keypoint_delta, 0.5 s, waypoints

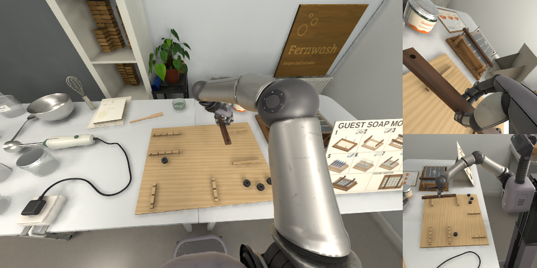R 97 430 442, 0 100 0, 100 0 8, 19, tips 12 22 105, 20 53 106, 6 54 105, -8 36 47. Base. Head -6 49. Camera 563, 0 75 66, 100 0 0

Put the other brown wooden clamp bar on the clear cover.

R501500500514500501485500499t503520494i498488496m499493497r500500499 B501415500
